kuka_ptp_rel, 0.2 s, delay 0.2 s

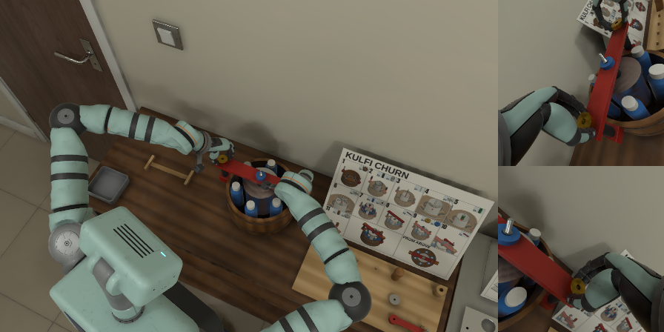R joints 96 51 -72 97 90 -87 89, 592 -86 207, -1 1 -100, 99 12 -1, 23, tips 12 22 104, 19 57 105, 4 57 105. L joints 116 72 -104 114 92 -54 67, 535 162 207, -1 1 -100, -93 37 1, 23, tips 12 -21 104, 18 -57 106, 4 -57 105. Torso joints 214. Base. Camera 64 -359 1352, 38 33 -86, 62 -79 -4

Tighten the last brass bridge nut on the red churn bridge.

R: PTP_REL {A1 6.92, A2 -7.21, A3 -8.98, A4 -9.26, A5 14.59, A6 -11.22, A7 25.91}
R: GRIP(7.7)
R: SET_thumb({thumb_x -0.4, thumb_y 0.9, thumb_z 0.0})
L: PTP_REL {A1 -8.23, A2 -3.31, A3 9.52, A4 -10.11, A5 22.98, A6 -11.47, A7 -35.05}
L: GRIP(7.9)
L: SET_thumb({thumb_x 0.2, thumb_y -5.7, thumb_z -2.1})
L: SET_index({index_x 0.1, index_y 2.1, index_z -0.2})
L: SET_middle({middle_x -0.4, middle_y 1.8, middle_z 0.1})
SET_torso({t1 2.1})
